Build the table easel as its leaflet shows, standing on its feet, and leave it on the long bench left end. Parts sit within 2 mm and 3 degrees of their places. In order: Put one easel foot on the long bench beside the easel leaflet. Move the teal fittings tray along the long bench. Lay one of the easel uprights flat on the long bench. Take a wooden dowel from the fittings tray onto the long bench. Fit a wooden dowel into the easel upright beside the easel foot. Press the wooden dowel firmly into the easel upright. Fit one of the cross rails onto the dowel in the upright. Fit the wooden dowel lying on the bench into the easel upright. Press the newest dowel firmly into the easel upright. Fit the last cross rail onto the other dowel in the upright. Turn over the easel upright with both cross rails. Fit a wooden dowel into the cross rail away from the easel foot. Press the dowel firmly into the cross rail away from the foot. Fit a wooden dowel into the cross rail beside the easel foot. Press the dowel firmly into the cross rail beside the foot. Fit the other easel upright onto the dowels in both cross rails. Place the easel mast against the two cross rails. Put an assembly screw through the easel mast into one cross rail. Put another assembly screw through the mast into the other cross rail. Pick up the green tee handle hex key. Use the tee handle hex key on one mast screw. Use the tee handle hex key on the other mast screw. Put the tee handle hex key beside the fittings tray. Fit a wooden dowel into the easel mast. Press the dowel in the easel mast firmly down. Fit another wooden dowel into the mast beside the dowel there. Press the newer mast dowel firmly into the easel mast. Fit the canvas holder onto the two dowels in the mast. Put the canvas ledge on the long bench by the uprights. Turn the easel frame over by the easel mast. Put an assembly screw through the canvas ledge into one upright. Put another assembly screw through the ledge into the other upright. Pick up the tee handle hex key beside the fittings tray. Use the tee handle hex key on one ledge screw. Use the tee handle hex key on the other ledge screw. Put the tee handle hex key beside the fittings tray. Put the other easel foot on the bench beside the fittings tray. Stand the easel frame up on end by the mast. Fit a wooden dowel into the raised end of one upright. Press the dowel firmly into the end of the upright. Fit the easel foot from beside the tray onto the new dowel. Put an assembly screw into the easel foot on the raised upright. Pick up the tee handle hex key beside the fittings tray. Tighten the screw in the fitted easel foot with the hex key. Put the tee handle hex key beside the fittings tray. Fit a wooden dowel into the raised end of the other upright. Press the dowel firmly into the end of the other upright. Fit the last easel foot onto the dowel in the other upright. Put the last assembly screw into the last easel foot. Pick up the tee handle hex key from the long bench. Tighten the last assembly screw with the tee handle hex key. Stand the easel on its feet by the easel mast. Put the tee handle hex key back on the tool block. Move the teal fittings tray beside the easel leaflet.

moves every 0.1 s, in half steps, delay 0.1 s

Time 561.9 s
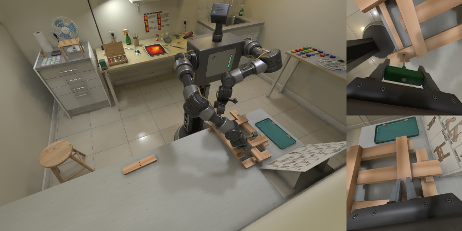C546 R615718388557576531548499412012e526631394 L575703440499600501467500406075e629602447

L499508494498622500500e490502500
L499508494500622500500e496512497
L499510494500624500500e494506499
L499510496498624502500e492510499
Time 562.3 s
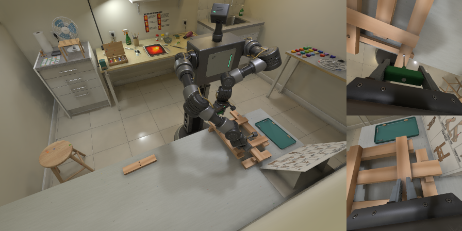C546 R615718388557576530548499412012e526631394 L575703439499600502409500459075e627601447

L499510496498622502500e492508499
L499510496498622502500e496512497
L498510498500622500500e490502500
L498508498498622502500e494508499
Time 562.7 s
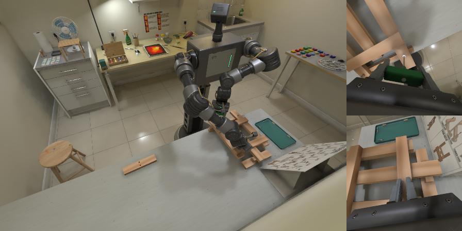C546 R615718388557576530548499412012e526631394 L574703439501600502412499548075e625601447

L498508498498622502500e492500501
L498508498500622502500e494498501
L500508500500622502500e494500501
L500508500498624502500e498504500
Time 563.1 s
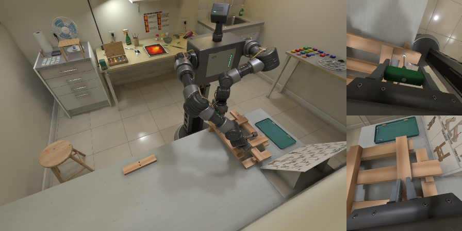C546 R615718388557576530548499412012e526631394 L574703440502600502474499597075e624601447

L500508500498624502500e498504500
L502508500500624502500e500502500
L502508500500622502500e502498500
L502508500500622500500e502496500
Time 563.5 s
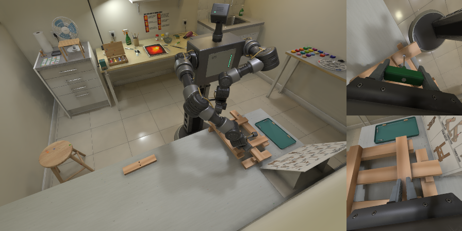C546 R615718388557576530548499412012e526631394 L574703440502600500545499589075e624600447

L502510498500624500500e498494502
L504510499500616500500e498494502
L502510498500576500500
L502510498500536500500
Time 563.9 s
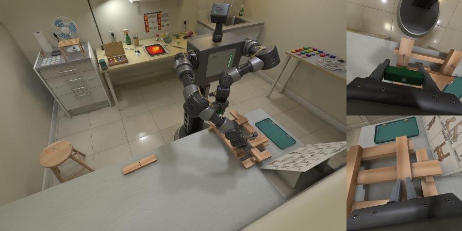C546 R615718388557576530548499412012e526631394 L574703441501600499597499523075e624598448

hold
hold
hold
L500504498500500500500
L500500498500498500500
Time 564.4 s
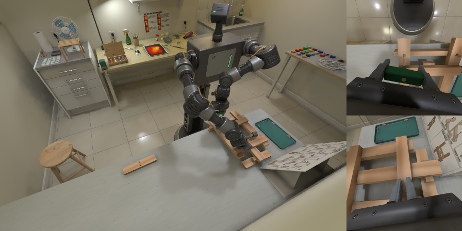C546 R615718388557576530548499412012e526631394 L574703441501600499599499516075e624598448

L500494498
L500490498500490502500
L500492498500454502500
L499498496500414502500
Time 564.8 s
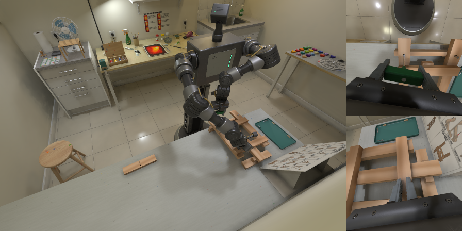C546 R615718388557576531548500412012e526631394 L574702441501600498597499522075e624597448

L499500496500388500500
L499500496500382500500
L499500496500382500500
L501500494500384500500
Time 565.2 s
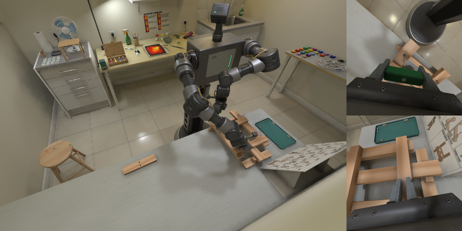C546 R615718388557576531548500412012e526631394 L574702440502600499556500583075e626602447

L501500494500382500500
L501502494500382500500
L503502494500382500500
L503500496500384500500e506504499
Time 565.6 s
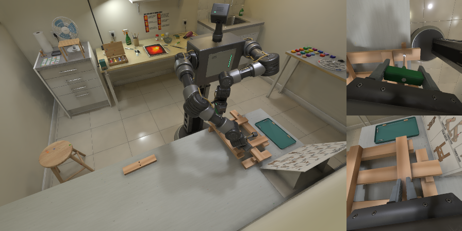C546 R615718388557576531548500412012e526631394 L574702439501600501470500595075e629609445

L505500497500382500500
L505500497500382500500e502500500
L505500497500382500500e504496501
L505500497500384500500
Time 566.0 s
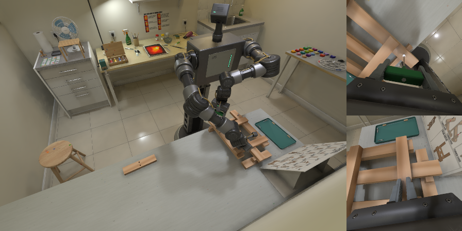C546 R615718388557576531548500412012e526631394 L574701439500600501410500544075e630609445

L505500497500382500500e508502499
L504502499500382500500e508498499
L504502499500382500500
L504502501500382500500e508500499
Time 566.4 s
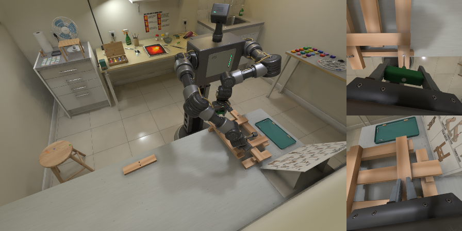C546 R615718388557576531548500412012e526631394 L575702439499600501407499464075e632610445

L506500501500382500500e504498501
L506500501500382500500e502502500
L504500501502382500500e502498500
L502500500502382500500
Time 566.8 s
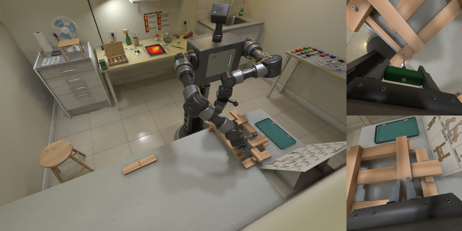C546 R615718388557576531548500412012e526631394 L576702440499600500461500408075e633610445

L502500502500382500500e502494500
L500502502500382500500e496494501
L500500502500382500500e494496501
L498500502500388500500e494492501
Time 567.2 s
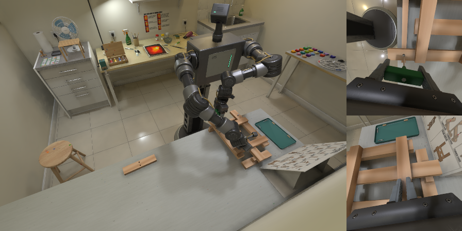C546 R615718388557576531548500412012e526631394 L575702440499600499531499405075e632609445

L500500500500426500500
hold
hold
hold
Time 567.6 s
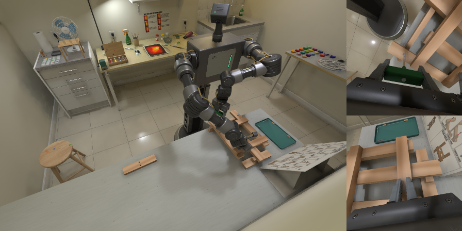C546 R615718388557576531548500412012e526631394 L575702441500600499568499426075e631609445

L500504500
L500508500
L500510500500498500500
L502510498500506502500
L503506496502544502500
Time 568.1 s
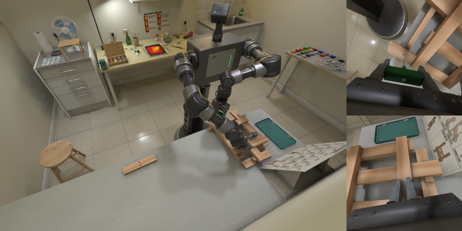C546 R615718388557576531548500412012e526631394 L575703441500600499568499426075e631610445

L503504496502588500500e495480503
L501504496500614500500
L501504496500622500500
L501506494500622500500e487474506
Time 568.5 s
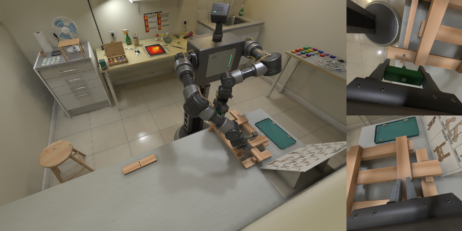C546 R615718388557576531548500412012e526631394 L575703440499600499527500404075e631607446

L501506494500622500500
L501508496500622500500
L499508496500622500500
L499508494500622500500e489496502
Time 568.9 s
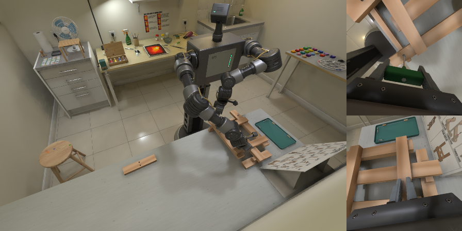C546 R615718388557576531548499412012e526631394 L575703440499600501449500414075e628602447

L497508493500624502500e494508499
L499508496500624502500e498510498
L497508495498624502500e492508499
L496508497498622502500e494506499
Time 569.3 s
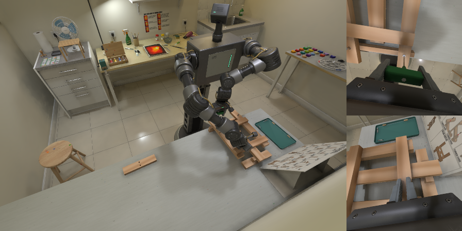C546 R615718388557576531548499412012e526631394 L575703439500600502401500489075e626601447

L496508497500622502500e496514497
L496508497500622502500e496504499
L498508498500622502500e494498501
L498508500500624502500e494498501
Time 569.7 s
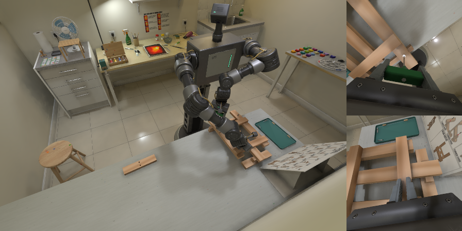C546 R615718388557576531548500412012e526631394 L574703439501600502424500564075e625601447

L498510500500622502500e500506498
L498510500500622502500e498510498
L500510502500624502500e500508498
L500510502500624502500e502506498
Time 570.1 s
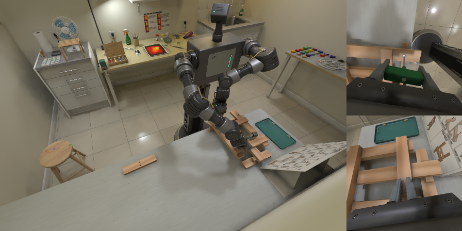C546 R615718388557576530548499412012e526631394 L574703440502600501484499599075e624601447

L500510502500624502500e504504499
L502510500502624502500e504502499
L502510500502624502500e502498500
L504510501502624502500e504494501
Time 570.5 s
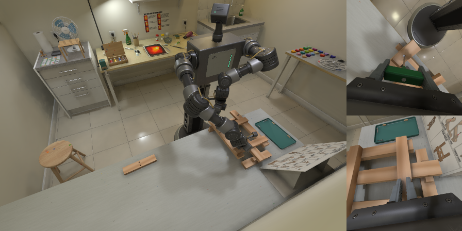C546 R615718388557576530548499412012e526631394 L574704440502600499561499579075e624601447

L502510500502616502500e500494502
L502508500502578502500e502500500
L500508500500536500500
hold
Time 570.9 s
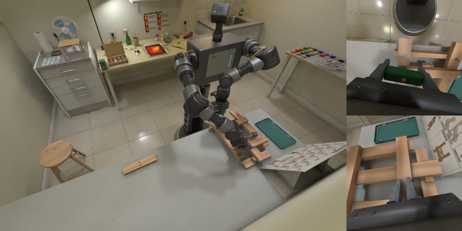C546 R615718388557576531548499412012e526631394 L574704441501600498598499519075e624599448

hold
L500508498502504502500
hold
hold
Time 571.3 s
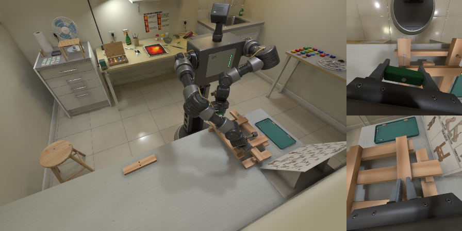C546 R615718388557576531548499412012e526631394 L574704441501600498598499517075e624599448

L500504500502500502500
L500500500502498502500
L500494500
L500490500500490500500
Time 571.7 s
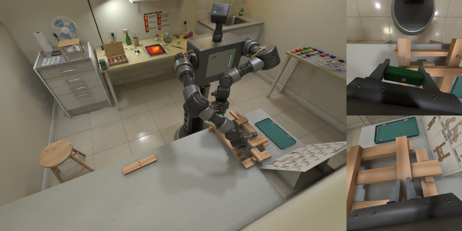C546 R615718388557576531548500412012e526631394 L574704441501600499598499518075e624599448

L498492500500454500500
L498496498500414502500
L499500494500390502500
L499502494500382500500
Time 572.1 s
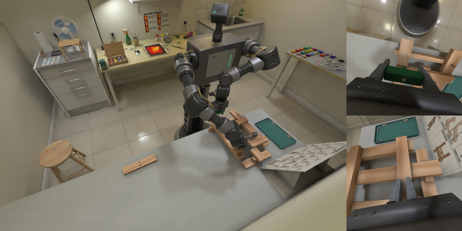C546 R615718388557576531548500412012e526631394 L574702441501600499584500554075e626601447

L499500494500382500500
L501500494500384500500
L503500494500384500500
L503500494500382500500
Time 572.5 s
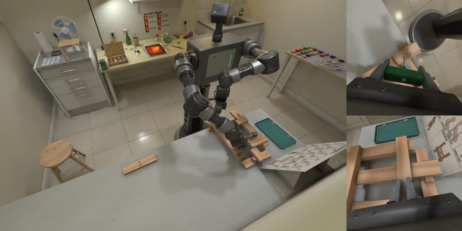C546 R615718388557576531548500412012e526631394 L574702440501600500529500596075e627605446

L501502494500382500500
L501502496500382500500e504506499
L505502497500382500500
L505500497500382500500e504494501
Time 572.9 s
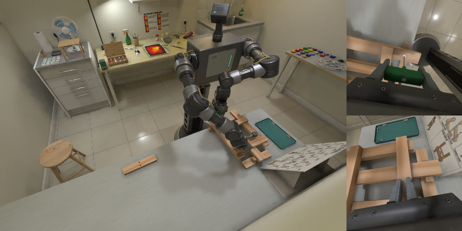C546 R615718388557576531548500412012e526631394 L574702439501600501450500587075e629610445

L505500497500380500500e504494501
L505500497500382500500
L504500499500382500500e508500499
L504502499500382500500e508502499
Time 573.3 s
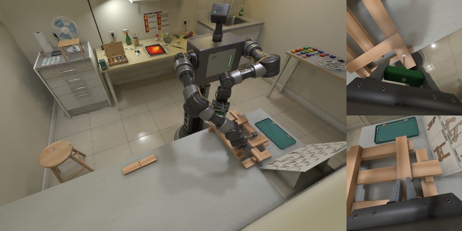C546 R615718388557576531548500412012e526631394 L574702439500600501403500523075e630610445

L504500499500384500500e508502499
L504500501500382500500e504496501
L504500501500382500500
L504502501500384500500e502498500
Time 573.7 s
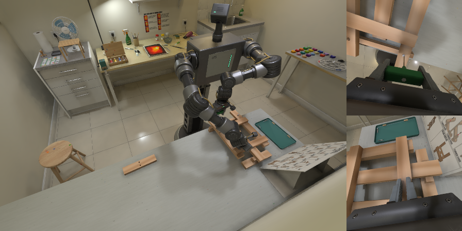C546 R615718388557576531548500412012e526631394 L575702439499600501416500445075e632610445

L504502503502384500500e502500500
L504500503500382500500
L502500502500380500500e500498500
L500500500500382500500e500496500
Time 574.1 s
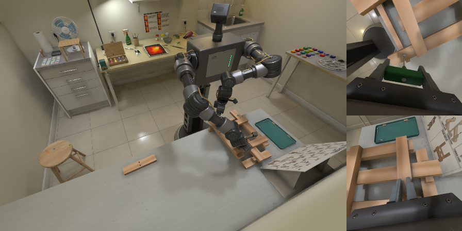C546 R615718388557576531548500412012e526631394 L575702440499600500482500402075e632611445

L500500502500382500500e500496500
L500500502500390500500e496492501
L500500500500428500500
L500500498502468500500
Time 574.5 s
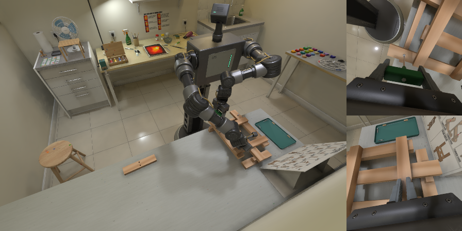C546 R615718388557576531548500412012e526631394 L575702441500600499563499423075e631609445

hold
L502500498500500502500
hold
L500500498500500500500
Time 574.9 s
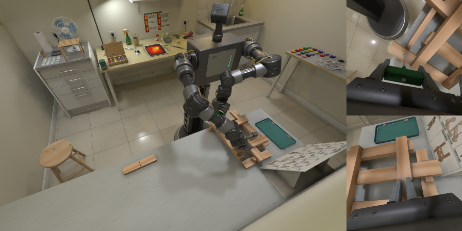C546 R615718388557576531548500412012e526631394 L575702441499600499568500427075e632610445

L500502498
L500506498
L502510498
L502510498
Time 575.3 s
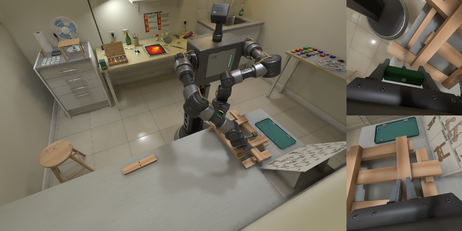C546 R615718388557576531548500412012e526631394 L575703441500600499569500427075e631610445

L502510498500524500500
L503506496500568500500e493484503
L505504497500602500500
L503504494500618500500
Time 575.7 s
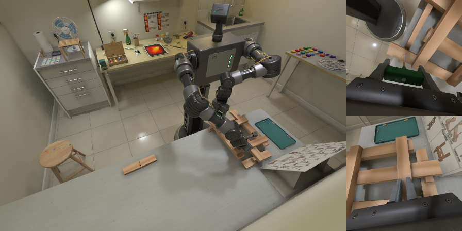C546 R615718388557576531548499412012e526632394 L575704441499600499546500411075e631608445

L503506494500624500500
L501506494500622498500e485472505
L501506494498624500500
L499508494498624500500
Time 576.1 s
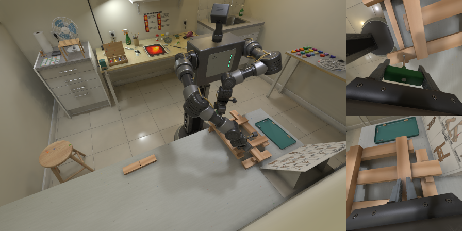C546 R615718388557576531548500412012e526631394 L575704440498600500478500402075e630605446

L499508494498624500500e487494502
L499508494498624500500
L499508496498622500500e490504500
L499508496498622500500e490504500
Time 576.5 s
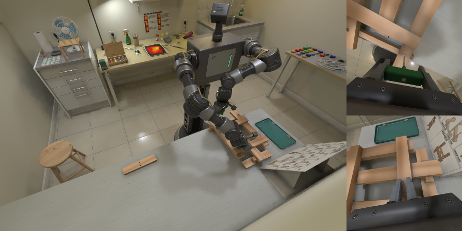C546 R615718388557576531548499412012e526631394 L575704439499600501414500450075e627601447

L497508495500624500500e494514497
L499510496500624500500e494506499
L498510498500622502500e498510498
L498508500498622502500e494500501
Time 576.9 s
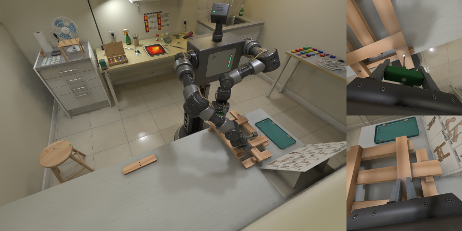C546 R615718388557576531548499412012e526631394 L574704439501600502404500528075e626602447

L498508500498624502500e494498501
L498508500500624502500e492500501
L498508500500624500500e494506499
L500508500500624500500e500508498
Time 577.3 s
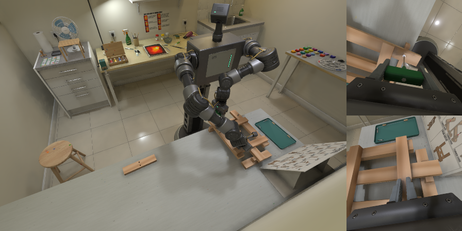C546 R615718388557576530548499412012e526631394 L574704440501600501455500589075e625601447

L502508502500624502500e502508498
L502508500500624502500e504504499
L502508500500626500500e500498500
L502508500500626500500e498496502
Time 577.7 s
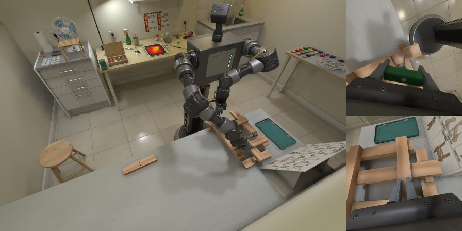C546 R615718388557576531548499412012e526631394 L574704440501600499543500590075e625602447

L502508500500624500500e498494502
L502508500500624500500e498494502
L502508500502600500500e500498500
L502508498502556500500
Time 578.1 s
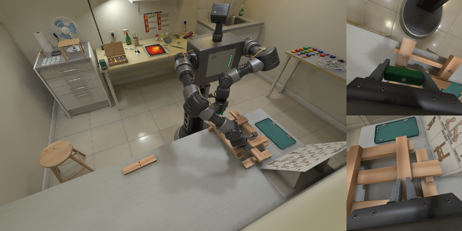C546 R615718388557576531548499412012e526631394 L574704441501600498595499531075e624600447

hold
L500508498500508500500
hold
hold
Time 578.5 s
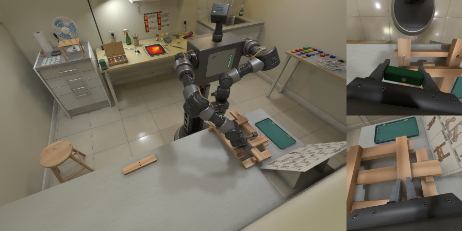C546 R615718388557576531548499412012e526631394 L574704441501600499598499518075e624600448

L500502498500500502500
L500498498500496502500
L500492498
L500490498500492500500
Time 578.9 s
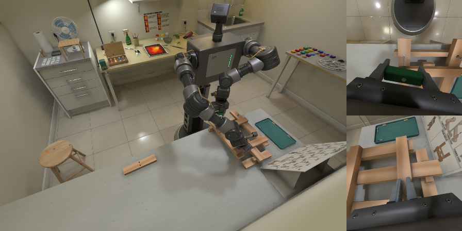C546 R615718388557576531548500412012e526631394 L574704441501600498598499519075e624599448

L500492498500458500500
L499498496500418502500
L499500496500394502500
L499502496500388500500
